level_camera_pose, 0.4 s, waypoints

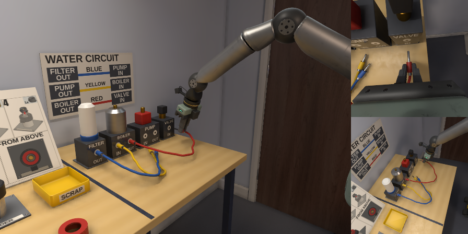R 30 326 1000, -26 94 24, 66 0 75, 13. Camera 386, 0 26 97, 100 0 0
R507581500474594524566500575013

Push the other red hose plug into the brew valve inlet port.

R505582502474594524566500575000
